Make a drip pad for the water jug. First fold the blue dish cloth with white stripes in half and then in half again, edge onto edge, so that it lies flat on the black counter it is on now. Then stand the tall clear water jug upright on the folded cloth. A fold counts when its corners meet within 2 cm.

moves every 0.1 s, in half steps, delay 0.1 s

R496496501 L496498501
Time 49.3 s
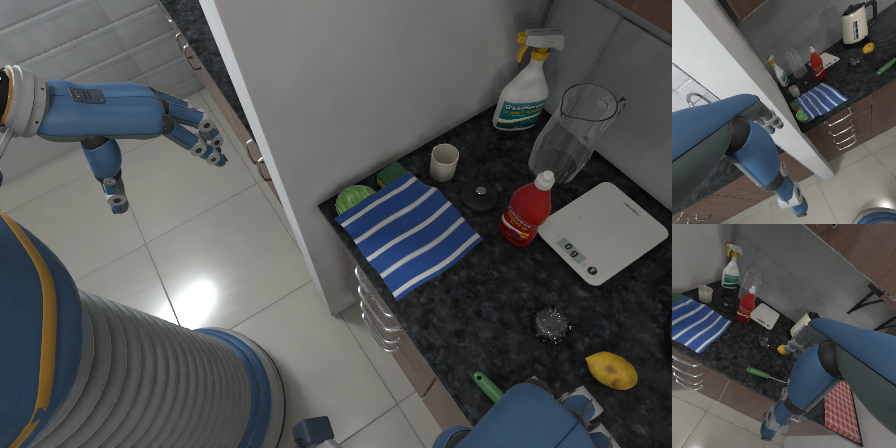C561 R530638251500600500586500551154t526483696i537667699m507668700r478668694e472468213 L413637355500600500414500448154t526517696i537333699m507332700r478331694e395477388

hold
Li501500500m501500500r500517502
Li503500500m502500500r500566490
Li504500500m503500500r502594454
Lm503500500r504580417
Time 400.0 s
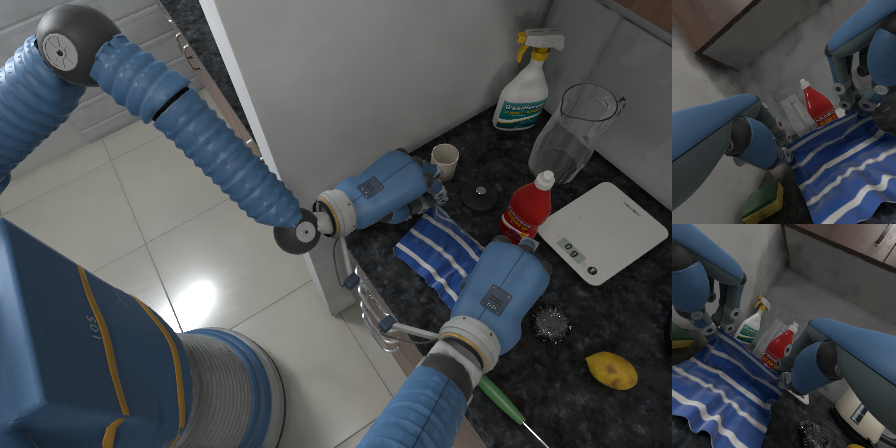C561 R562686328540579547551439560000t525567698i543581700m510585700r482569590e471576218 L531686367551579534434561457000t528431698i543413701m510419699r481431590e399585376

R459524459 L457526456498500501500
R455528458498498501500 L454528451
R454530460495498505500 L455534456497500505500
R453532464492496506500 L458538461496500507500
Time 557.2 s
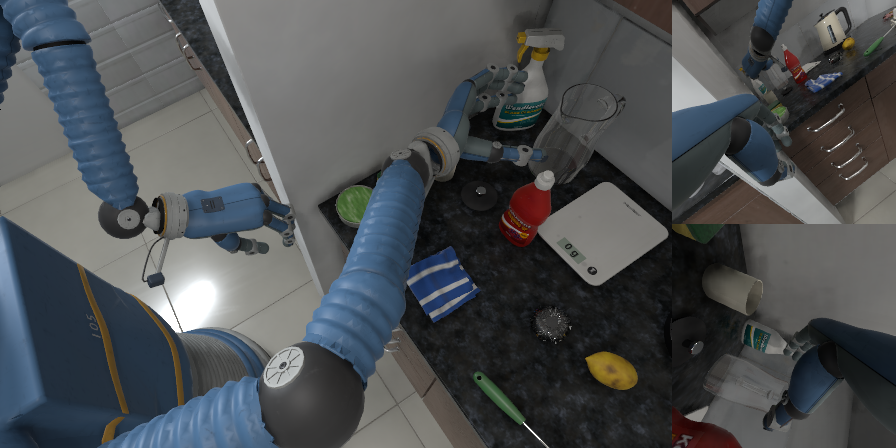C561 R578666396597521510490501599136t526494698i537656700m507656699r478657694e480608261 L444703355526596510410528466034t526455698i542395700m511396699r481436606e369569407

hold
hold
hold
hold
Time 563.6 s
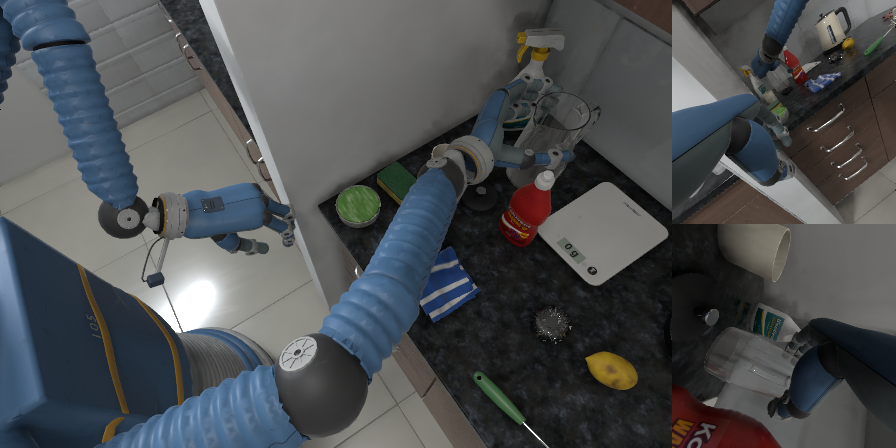C561 R594672394598520508492500600101t526517698i537646700m507642700r478642693e481619265 L444703355526596510410528466034t526455698i542395700m511396699r481436606e369569407

Rt500502500
hold
Rt500502500
hold
Rt500502500
hold
Rt500502500
Rt500497500
Rt500505499i500495500m500497499r500499500
Rt501517498i500489500m500494499r500497500
Rt502529496i500482500m500491499r500495500
Rt502529496i500482501m500490500r500495500
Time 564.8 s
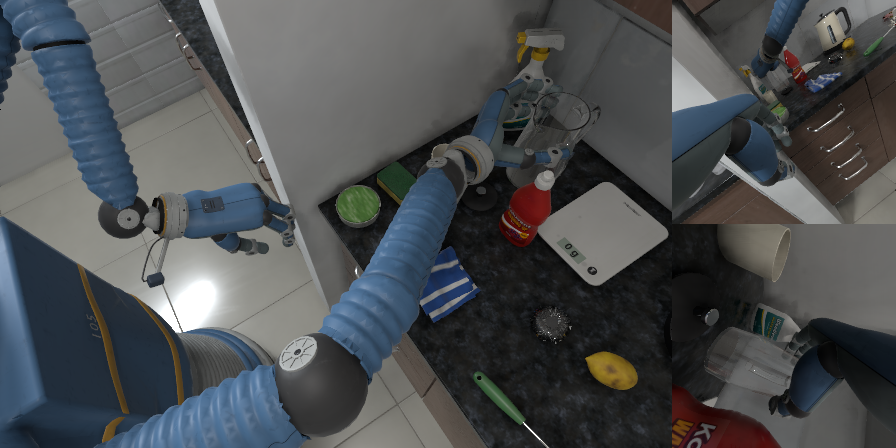C561 R594672394598520508492500600093t527523698i537643699m507640699r478641693e481619265 L444703355526596510410528466034t526455698i542395700m511396699r481436606e369569407

Rt502532495i500479500m500488499r500495500
Rm500488499r500495500
Rr500495500
Rr500495500
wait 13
R496480499
R496462499
R494444499
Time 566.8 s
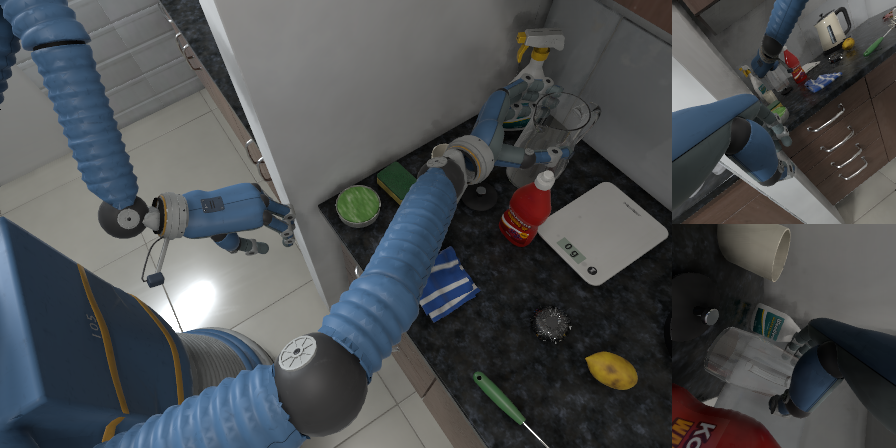C561 R594672394598521508492500600092t527523698i537642700m507639699r478640694e481618265 L444703355526596510410528466034t526455698i542395700m511396699r481436606e369569407

R490430500e489472510
R478422499t497532495r500496500e485458511
R465420501e478442515
R455420505e473436518
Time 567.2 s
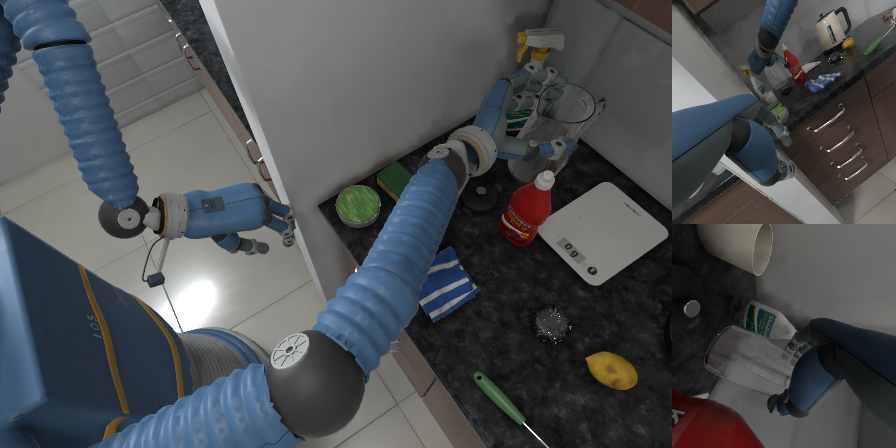C561 R594664393598521508492500600092t530522698i537642700m507638699r478639694e480612264 L444703355526596510410528466034t526455698i542395700m511396699r481436606e369568407

R453422505
R464442503
hold
Rt496532495
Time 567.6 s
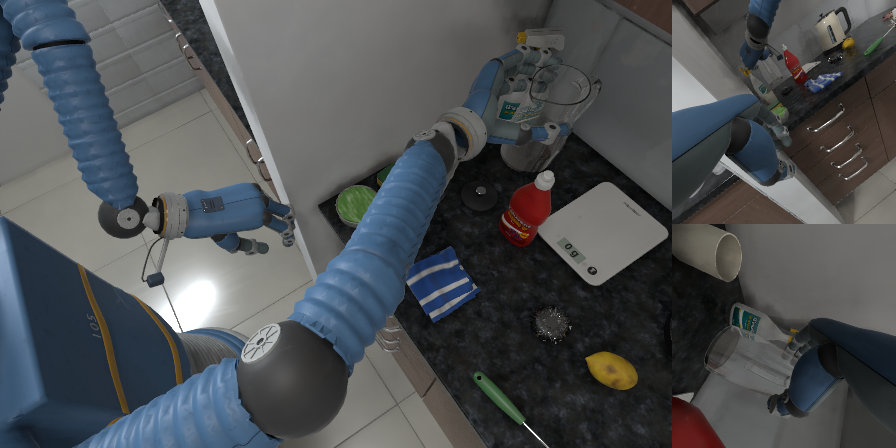C561 R587653395598520508492500600092t530522698i537642700m507638699r478639694e476600264 L444703355526596510410527466034t526455698i542395700m511396699r481436606e369569407

hold
hold
hold
hold
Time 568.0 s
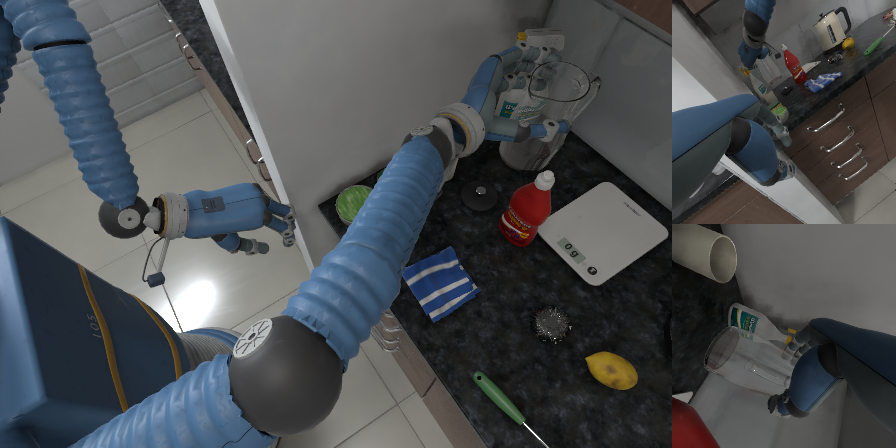C561 R587652394598521508492500600092t529522698i537642700m507638699r478639694e475599265 L444703355526596510410527466034t526455698i542395700m511396699r481436606e369569407

hold
R494490499t496532495r501496500
R494488499
hold
hold
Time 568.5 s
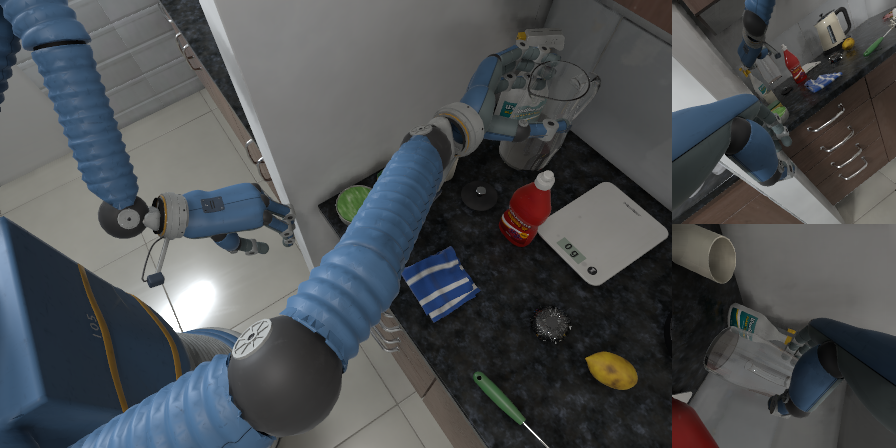C561 R586652395598521508492500600092t528522698i537642700m507638699r479639694e475598265 L444703355526596510410528466034t526455698i542395700m511396699r481436606e369569407

hold
hold
R461488482
R424484464t495532495m501490499e504472460
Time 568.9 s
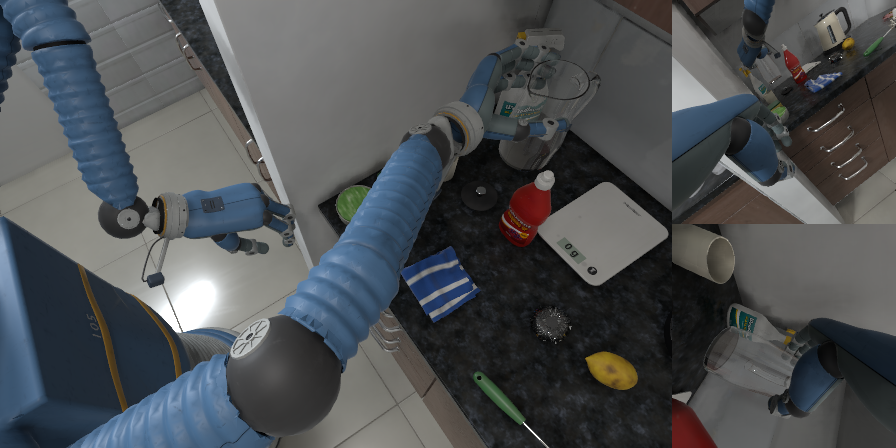C561 R586651394598521508492500600092t528522698i537642700m507638699r479639694e475598264 L444703355526596510410528466034t526455698i542395700m511396699r481436606e369569407

R392480452e503456441
R382480446e498452442
R387484441e493452445
R391490433e491454444
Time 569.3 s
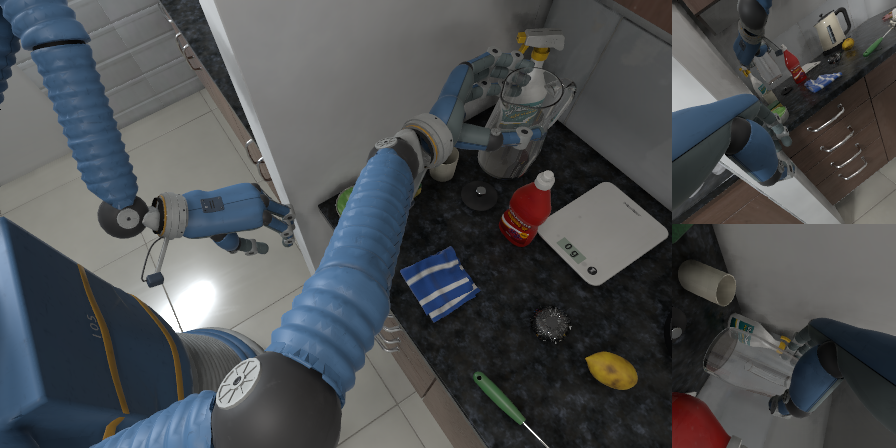C561 R570649388598520509491499600092t527522698i538641700m508638700r479639694e475591254 L444703355526596510410527466034t526455698i542395700m511396699r481436606e368569407

R395492424e492458440
R397494416e491462436
R398494413e491466436
R403496410e491470438
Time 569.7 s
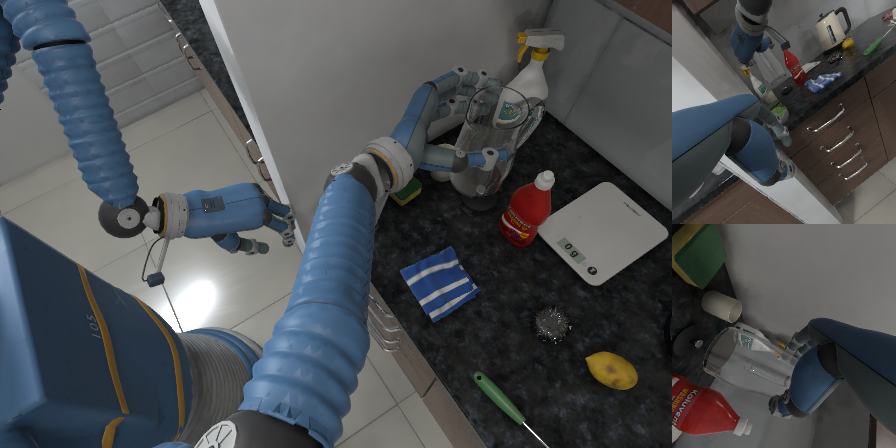C561 R554648376598520509491499600092t527522698i538641700m508638700r479640694e475584242 L444703355526596510410527466034t526455698i542395700m511396699r481436606e369569407

R417500405t498533495i499481500e492476434
R433500399e494482426
R451502391e496490419
R467504385e498498411
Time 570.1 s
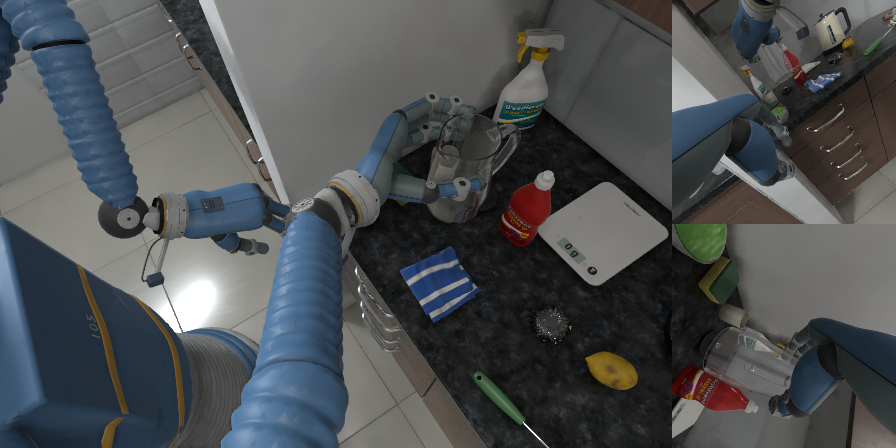C561 R541649361598520509491499600092t527522698i537641700m508638700r479640694e473579228 L444703355526596510410527466034t526455698i542395700m511396699r481436606e368569407

R473506384e497504406
R477510385e497510406
R475512385e493514403
R477512387e491520403
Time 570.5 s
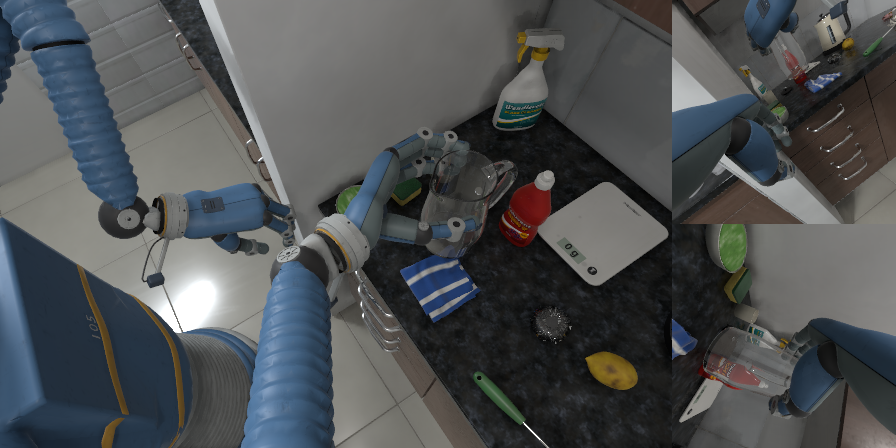C561 R537651343597520510490499600092t527522698i537641700m508638700r479639694e473579211 L444703355526596510410527466034t526455698i542395700m511396699r481436606e369569407

R481520404
R485532428
R489544460
R494550484
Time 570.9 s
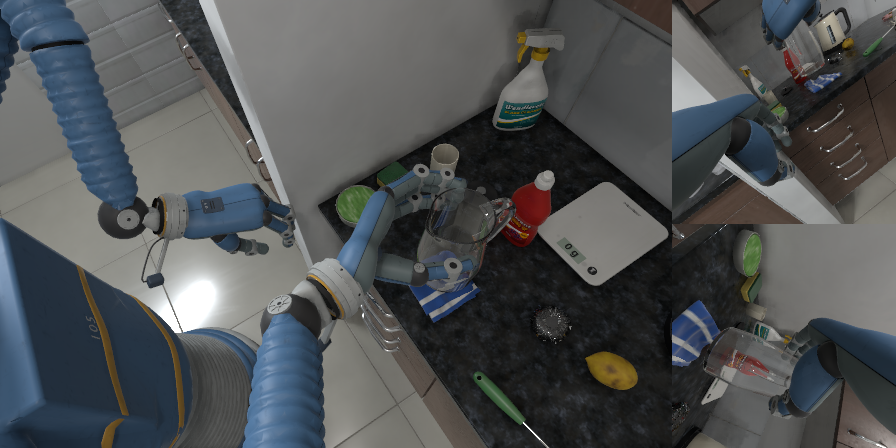C561 R534654328597520509491499600092t527522698i537641700m508638700r479639694e471583195 L444703355526596510410528466034t526455698i542395700m511396699r481436606e368569407

R495538497
hold
hold
hold
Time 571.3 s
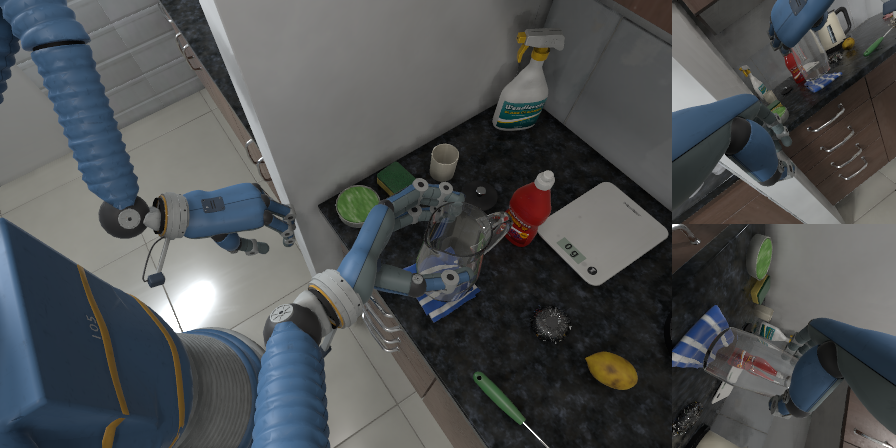C561 R534661327598520508492500600092t527522698i537641700m508638700r479639694e473587196 L444703355526596510410527466034t526455698i542395700m511396699r481436606e368569407

hold
Rt499533495m499490499
hold
R496494501
R497496503
hold
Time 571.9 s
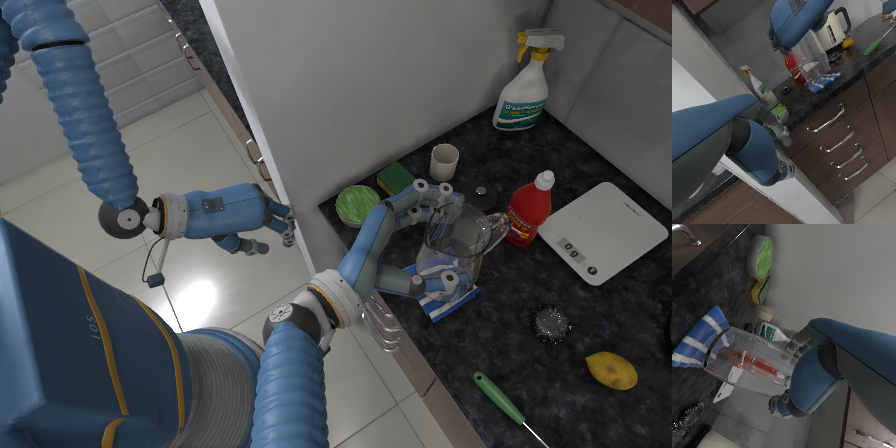C561 R534661327598521508492500600092t527522698i537641700m507638700r479639694e473586196 L444703355526596510410527466034t526455698i542395700m511396699r481436606e368569407

hold
R498494501
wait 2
R496494501
R496500501e509514504
R498504501
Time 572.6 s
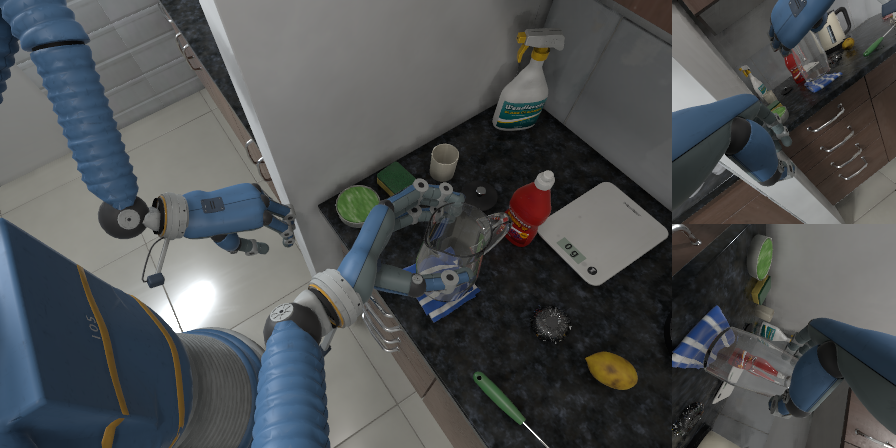C561 R534662327598521508492500600092t527522698i537641700m507638700r479639694e474586197 L444703355526596510410527466034t526455698i542395700m511396699r481436606e368569407

R498508501
R498508501
R498508501
R496508501
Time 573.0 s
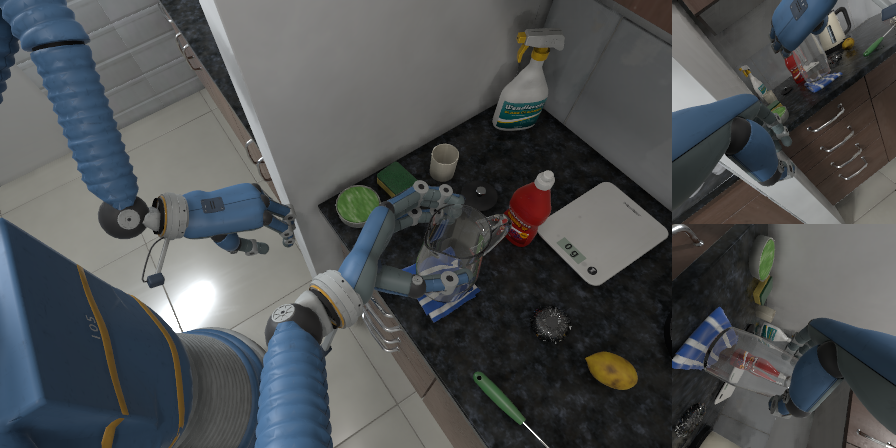C561 R534663327598521507492500600092t527522698i537641700m507638700r479639694e475588197 L444703355526596510410528466034t526455698i542395700m511396699r481436606e369569407

R496508501
R496508501
R496508501
R496508501
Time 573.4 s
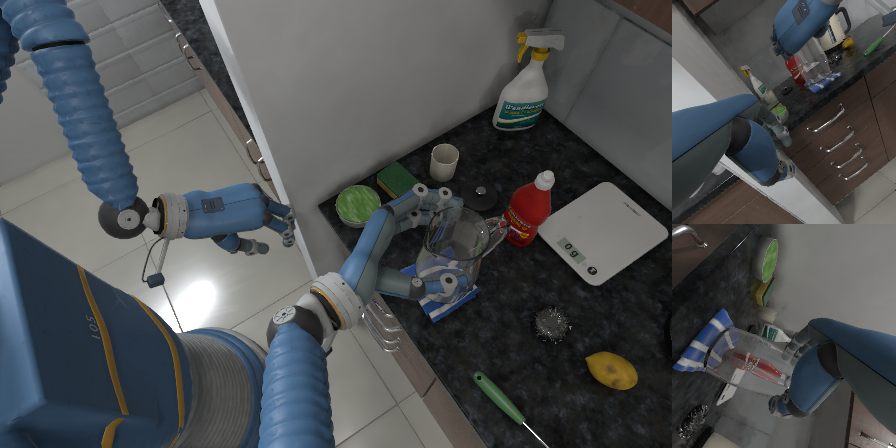C561 R534666327598521508492500600092t527522698i537641700m507638700r479639694e476589198 L444703355526596510410528466034t526455698i542395700m511396699r481436606e368569407

R496508501
R496508501
R496508499
R496510499
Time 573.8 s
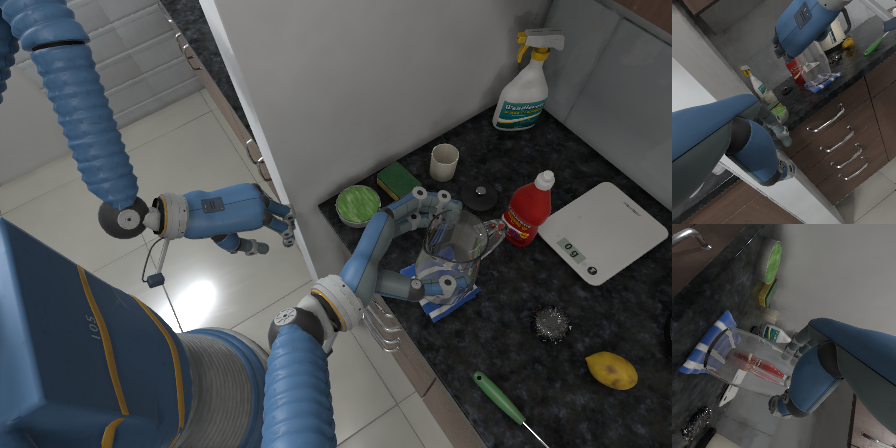C561 R534668327598521508492500600092t527522698i537641700m507638700r479639694e476590199 L444703355526596510410527466034t526455698i542395700m511396699r481436606e368569407

R496510499e511520507
R496508501
R496504501
hold
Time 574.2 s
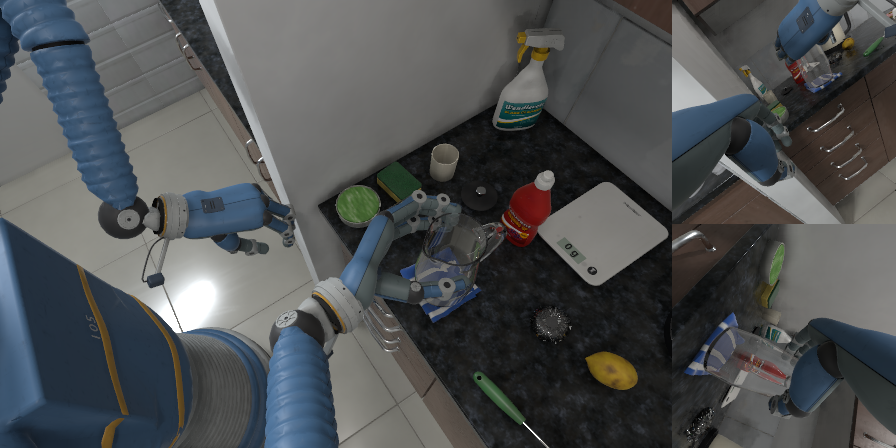C561 R534671327598521507492500600092t527522698i537641700m507638700r479639694e477592199 L444703355526596510410528466034t526455698i542395700m511396699r481436606e369569407

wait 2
R498500500t501528496i500484500m500491499r500496500
R498506500t500512499i500493500m500496500r500498500
Rt500499500i500501500m500501500r500501500
Rt500498500i500502500m500502500r500502500
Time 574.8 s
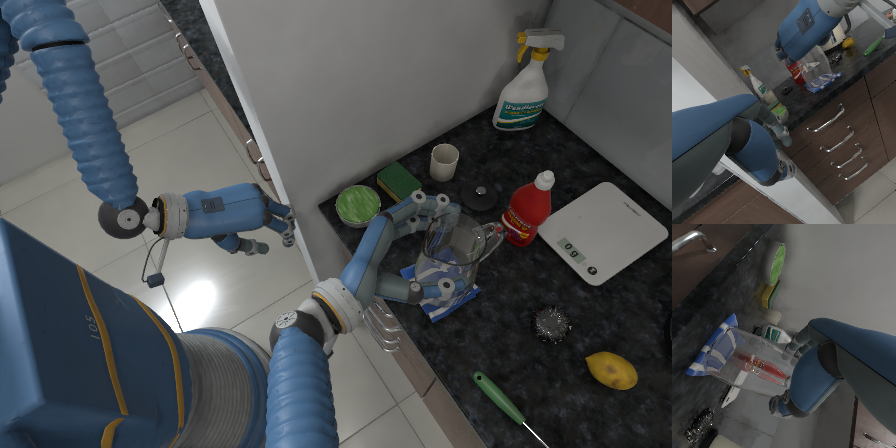C561 R534671327598520508492500600092t526522698i537641700m507638700r478640694e478593200 L444703355526596510410528466034t526455698i542395700m511396699r481436606e369569407

Rt501497500i500503500m500503500r500503500
Rt501497500i500504500m500504500r500504500
Rt501483500i500510500m500510500r500510500
Rt500477500i500513501m500516500r500516500
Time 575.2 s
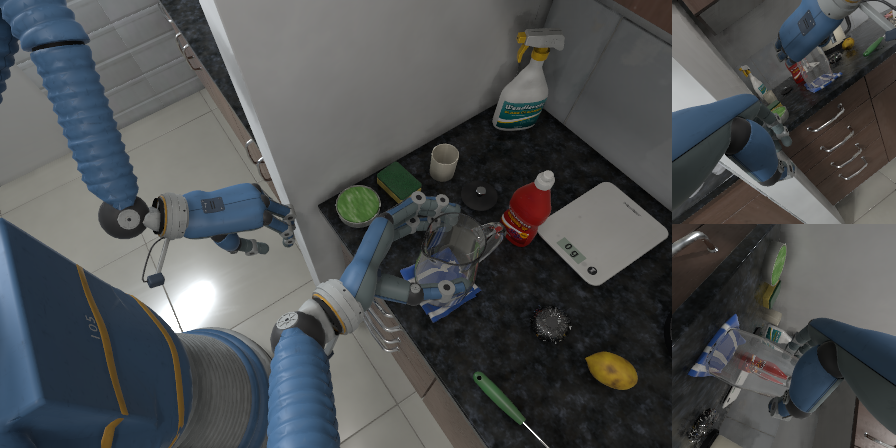C561 R534672327598520508492500600099t526518698i537645700m507642700r478643694e478594200 L444703355526596510410527466034t526455698i542395700m511396699r481436606e369569407

Rt500481500i500511500m500511500r500511500
Ri500503500m500504500r500503500
R486494499i500497500
R474490498i500496500
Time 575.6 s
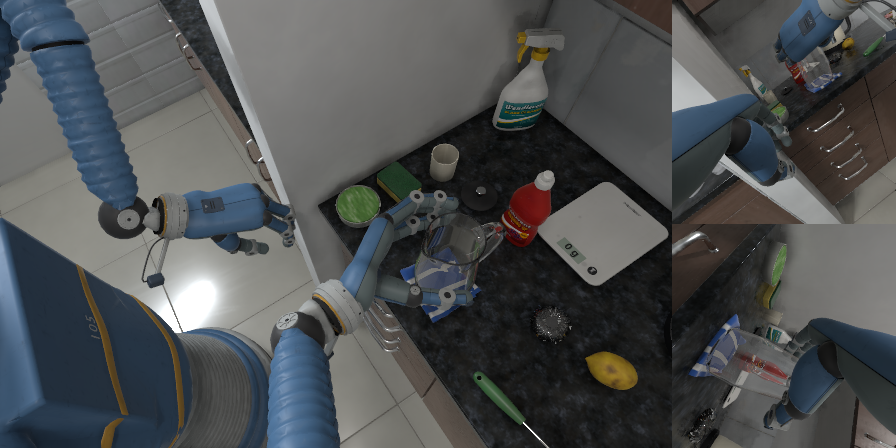C561 R534672327598520508492500600135t526496698i537658700m507655700r478656694e478594200 L444703355526596510410528466034t526455698i542395700m511396699r481436606e369569407

R453486497
R437480495e496486509
R419472494e493480513
R406464495e492476515
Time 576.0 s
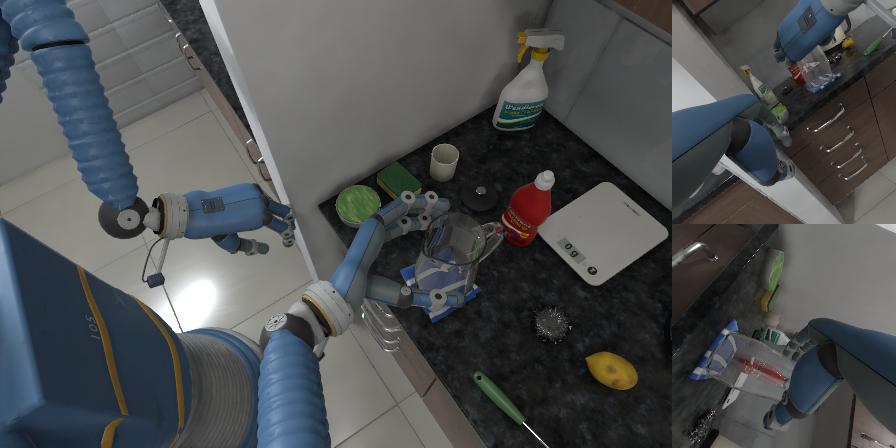C561 R529671326598521508492499600133t526496698i537654700m507654700r478655694e477592200 L444703355526596510410527466034t526455698i542395700m511396699r481436606e369569407

R402458490e488470514
R405452484e483464508
R419452478e482464499
R434458475e481468495
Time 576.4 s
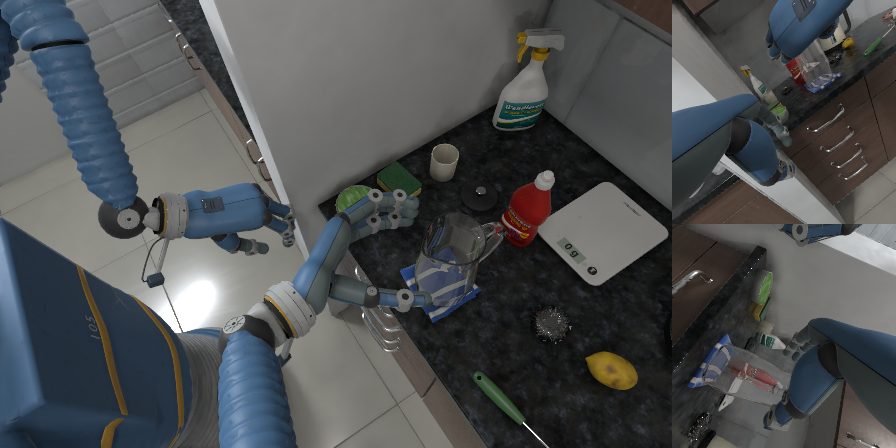C561 R514665325597521509491499600133t526496698i537654700m507654700r478655694e475587200 L444703355526596510410527466034t526455698i542395700m511396699r481436606e369569407

R457470481e488480497
hold
hold
hold
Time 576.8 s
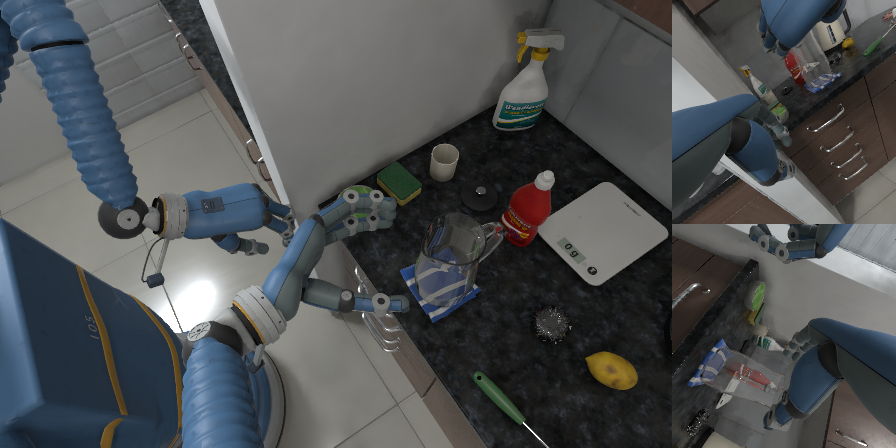C561 R506660322597521508491500600133t526496698i537654700m507654700r478655694e472583198 L444703355526596510410527466034t526455698i542395700m511396699r481436606e369569407

hold
R496494501
hold
hold
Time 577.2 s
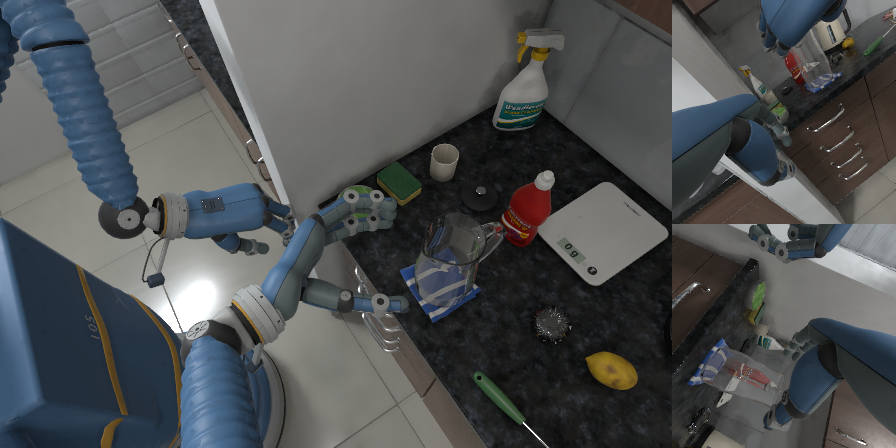C561 R506660322598520508492500600133t526496698i537654700m507654700r478655694e472583199 L444703355526596510410527466034t526455698i542395700m511396699r481436606e369569407

hold
hold
hold
hold
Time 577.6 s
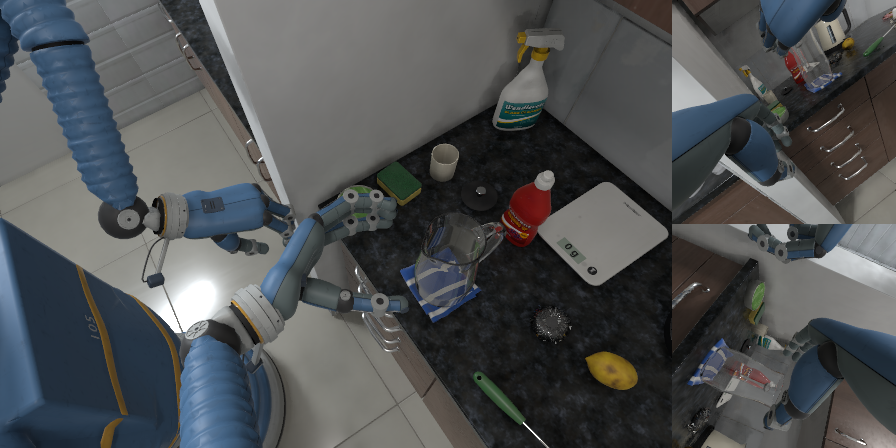C561 R506660322598520508492500600133t526496698i537654700m507654700r478655694e472583199 L444703355526596510410528466034t526455698i542395700m511396699r481436606e369569407

hold
hold
hold
hold
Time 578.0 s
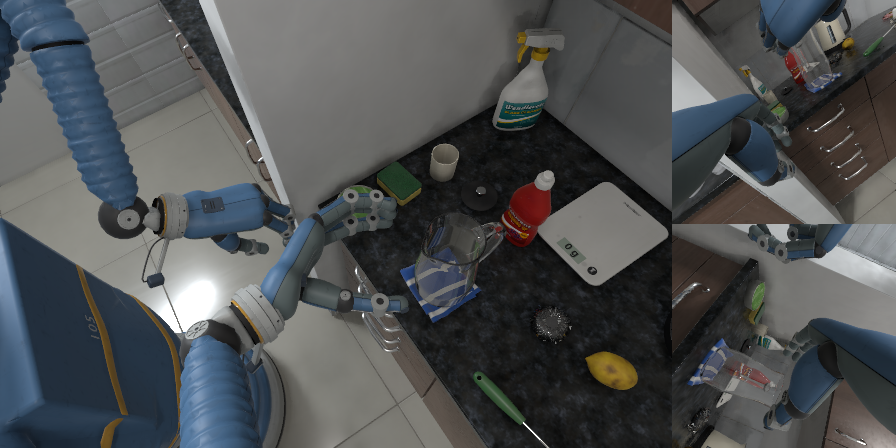C561 R506660322598520508492500600133t526496698i537654700m507654700r478655694e472583199 L444703355526596510410528466034t526455698i542395700m511396699r481436606e369569407

done
